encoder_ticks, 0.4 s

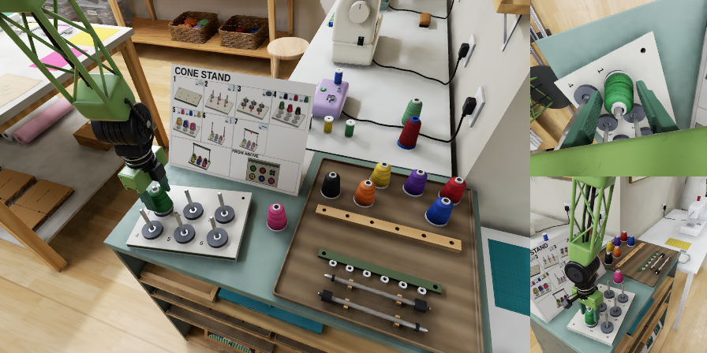R joints -19 54 112 1 14 -77, 762 245 65, 0 0 -100, 100 9 0, 56. Torso joints 855. Camera 435 -260 683, 60 34 -73, 44 -90 -6
1830,2664,3318,2054,2211,1175,56,855

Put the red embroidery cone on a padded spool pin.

1830,2641,3321,2054,2231,1175,56,855
